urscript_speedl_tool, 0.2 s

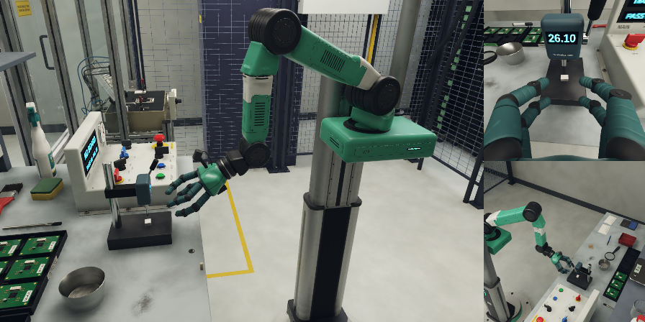R -174 499 801, -84 50 -22, -26 0 97, 46, tips 18 -31 147, 18 31 146, -18 32 146, -18 -31 146. Camera 594, 0 43 90, 100 -1 0

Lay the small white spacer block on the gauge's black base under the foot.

speedl(in_tool([0.002, 0.002, -0.169, 0.00, 0.00, 0.00]), a=5)
rq_move(162)
set_thumb([0.000, 0.000, 0.000])
set_index([0.000, 0.000, 0.000])
set_middle([0.000, 0.000, 0.000])
set_ring([0.000, 0.000, 0.000])
